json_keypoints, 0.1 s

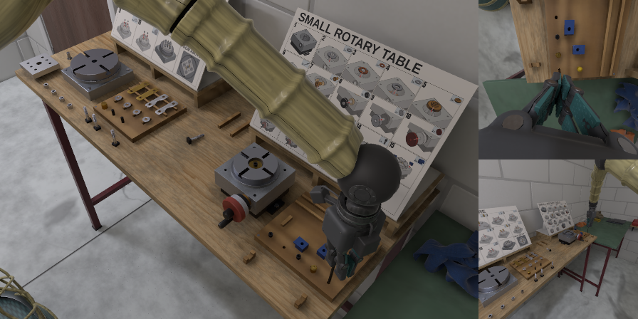R 612 -815 968, 0 0 -100, 91 -42 0, 4. Base. Camera 181 -946 1650, 53 45 -71, 65 -76 0
{"arm": {"points": [612.6, -814.7, 1088.5, 601.4, -809.6, 968.5, 623.2, -819.6, 968.4]}, "base": [0.0, 0.0, 0.000]}

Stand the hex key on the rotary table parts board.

{"arm": {"points": [611.6, -813.9, 1086.6, 602.2, -809.7, 966.6, 620.4, -818.0, 966.6]}}
